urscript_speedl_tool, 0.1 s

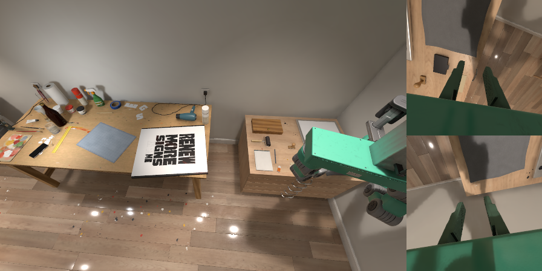R 1281 1174 620, 8 100 0, 3 0 100, 40. L 1095 1174 626, 7 100 0, -3 0 -100, 40. Base. Camera 2040, -2 80 60, 100 2 0

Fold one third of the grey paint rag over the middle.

speedl(in_tool([0.000, 0.000, 0.010, 0.00, 0.00, 0.00]), a=5) # right
rq_move(158) # right
speedl(in_tool([0.000, 0.000, 0.010, 0.00, 0.00, 0.00]), a=5) # left
rq_move(156) # left
set_base([0.000, 0.000, 0.00])
